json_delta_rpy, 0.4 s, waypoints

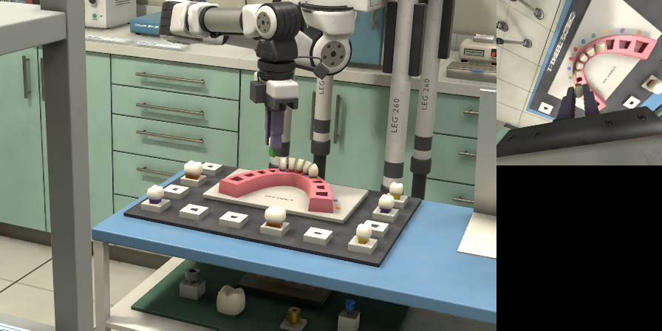R 690 95 107, -1 0 -100, 67 74 0, 16. Camera 2031 738 554, -84 -44 -32, -47 88 3

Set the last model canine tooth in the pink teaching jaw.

{"arm": {"position": {"x": -0.4, "y": 0.9, "z": -16.0}, "rotation": {"roll": 0.0, "pitch": 0.0, "yaw": -0.1}, "grip": 0.09}}
